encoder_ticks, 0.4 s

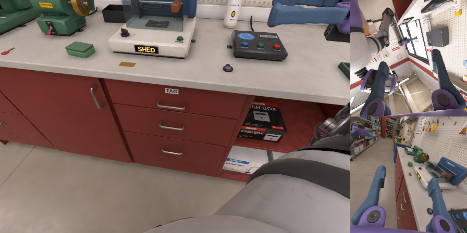R joints 2 41 77 142 -69 87 0, 280 -382 441, 85 51 -7, 52 -86 1, 100. L joints 55 19 -19 100 -60 85 -39, 422 57 434, -33 -94 -11, 94 -34 7, 100. Torso joints 155. Camera 105 -45 525, 56 -38 -74, -57 -82 0
2071,2514,2919,3664,1260,3035,2042,100,2677,2264,1834,3182,1364,3019,1603,100,155

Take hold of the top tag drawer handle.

2071,2514,2919,3664,1260,3035,2042,100,2684,2230,1721,3202,1197,2967,1538,100,155
